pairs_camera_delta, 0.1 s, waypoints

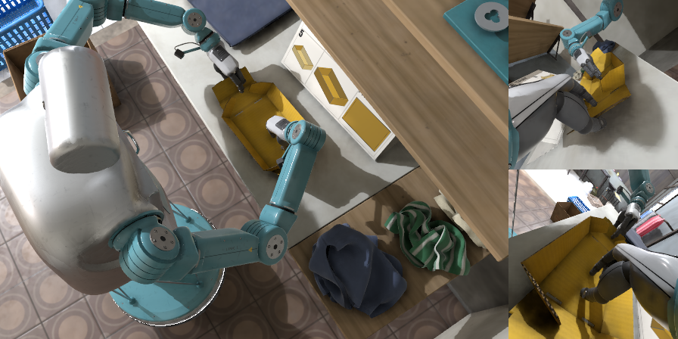R 69 -83 1461, 5 35 94, -58 -75 31, 19, tips 14 23 124, 15 70 125, 6 43 74. L -54 -247 1517, 31 57 76, -65 -46 61, 18, tips 15 -23 124, 15 -69 125, 6 -43 74. Base. Camera 2155, -5 -35 -93

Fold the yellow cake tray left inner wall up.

R: position x=+0 y=+6 z=+8 rotation rx=-0.2 ry=-0.2 rz=+0.1 grip=+1 thumb thumb_x=+0 thumb_y=+1 thumb_z=+0 index index_x=-1 index_y=+1 index_z=+0 middle middle_x=+0 middle_y=+0 middle_z=-1 | L: position x=+18 y=+14 z=-49 rotation rx=-0.1 ry=+0.0 rz=+0.0 grip=-1 thumb thumb_x=+0 thumb_y=-1 thumb_z=+0 index index_x=+0 index_y=+0 index_z=+0 middle middle_x=+0 middle_y=+0 middle_z=-1 | base forward=+0 left=+0 turn_left=+0.0
